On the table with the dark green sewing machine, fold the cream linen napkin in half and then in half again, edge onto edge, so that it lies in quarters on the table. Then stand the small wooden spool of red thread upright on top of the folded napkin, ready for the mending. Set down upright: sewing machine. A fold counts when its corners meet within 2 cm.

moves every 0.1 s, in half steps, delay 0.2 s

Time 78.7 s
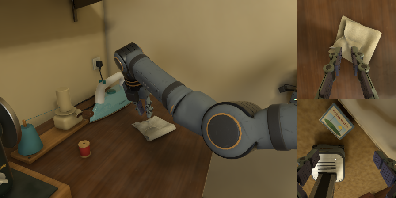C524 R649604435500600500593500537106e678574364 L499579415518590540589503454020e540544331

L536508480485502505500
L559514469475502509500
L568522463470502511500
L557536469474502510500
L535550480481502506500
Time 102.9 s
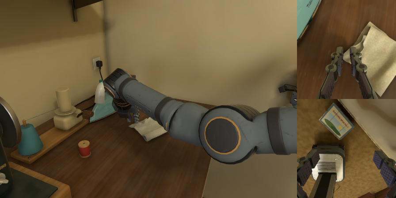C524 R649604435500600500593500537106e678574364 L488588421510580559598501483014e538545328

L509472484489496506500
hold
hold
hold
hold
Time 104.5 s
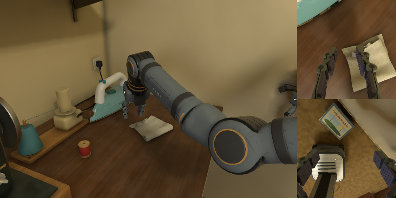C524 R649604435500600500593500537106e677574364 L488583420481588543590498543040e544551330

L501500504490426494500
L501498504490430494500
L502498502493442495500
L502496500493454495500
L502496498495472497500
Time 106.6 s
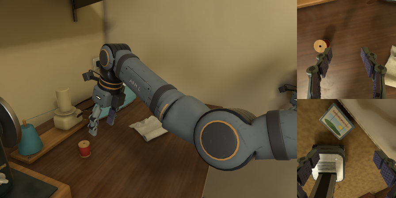C524 R649604435500600500593500537106e678574364 L464580388475596516555500583062e533543321

L476492458
hold
hold
L502496498
hold
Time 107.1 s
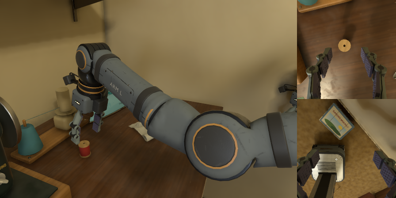C524 R649604435500600500593500537106e678574364 L458579379477596516556500583062e530542316

hold
L496510501
L490526502
L484546503
L484556503
L490554502
L496544501
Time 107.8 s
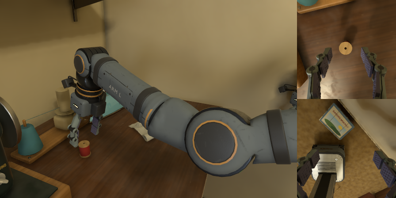C524 R649604435500600500593500537106e678574364 L456583380478596516556500583062e530540319

L502528500
hold
hold
L503498497
hold
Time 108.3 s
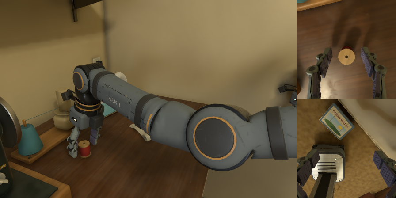C524 R649604435500600500593500537106e678574364 L455591380477596516556500583062e531541320

hold
L503496497500500500462
hold
hold
hold
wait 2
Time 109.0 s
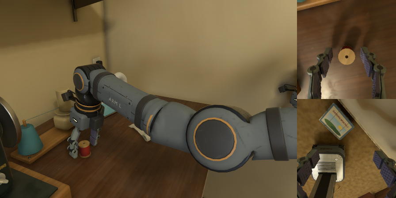C524 R649604435500600500593500537106e678574364 L455591380477596516556500583050e531541320

hold
hold
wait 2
L504472499
L509448502500502500500
L529430518500506500500
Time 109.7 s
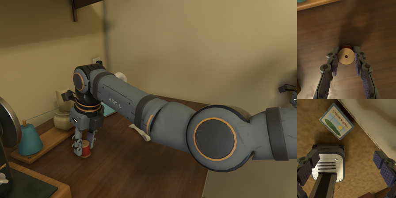C524 R649604435500600500593500537106e678574364 L455591380477596516556500583029e531541320

L553430537500512500500
L581450562500518500500
L600470581500522500500
L610486591500524498500
L615492594500524498500
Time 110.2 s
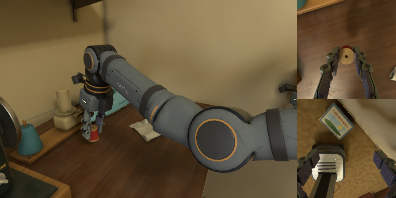C524 R649604435500600500593500537106e678574364 L465580389478596518563500578029e533543322

L615494594500526498500
L615494594500526500500
L610500591500524500500
L602508584502522500500
L582522564
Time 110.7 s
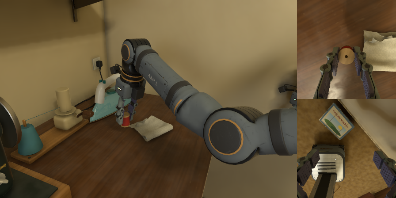C524 R649604435500600500593500537106e677574364 L487579408482596520576500566029e543547332

L557534543
L529530522500504500500
L514518507
hold
hold
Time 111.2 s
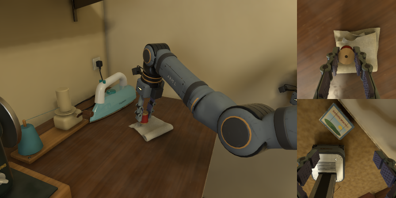C524 R649604435500600500593500537106e678574364 L498584417484596522580500560029e550548337

hold
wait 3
L498496498
hold
hold
hold
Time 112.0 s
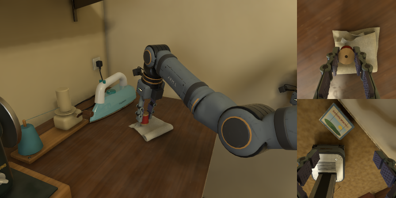C524 R649604435500600500593500537106e678574364 L498584417484596522580500560029e550548337

hold
L502510498
L502522498
L494526501
L487518505
L479508509
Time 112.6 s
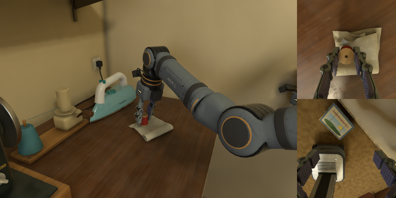C524 R649604435500600500593500537106e677574364 L498587417484596522580500560029e550549337

L477502509
L478500511
L479502509
L485506507
L491510504
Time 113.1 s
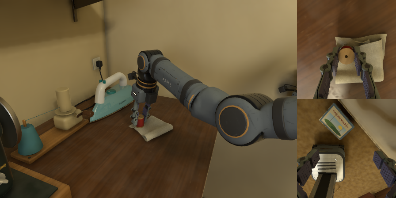C524 R649604435500600500593500537106e678574364 L493589419484596522580500560029e548542340

L496508501
hold
hold
hold
hold
